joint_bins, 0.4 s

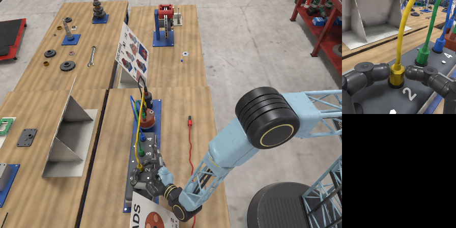R joints -15 73 2 88 63 -70 70, 912 12 977, 72 -66 -21, -67 -74 3, 20, tips 0 -25 157, 30 98 175, 0 18 159, -30 97 175. Torso joints 710. Camera 721 516 1928, 6 -64 -77, -100 -6 -3

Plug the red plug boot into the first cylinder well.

126 102 133 172 112 135 141 50 128 126 129 128 143 119 128 133 129 128 144 118 128
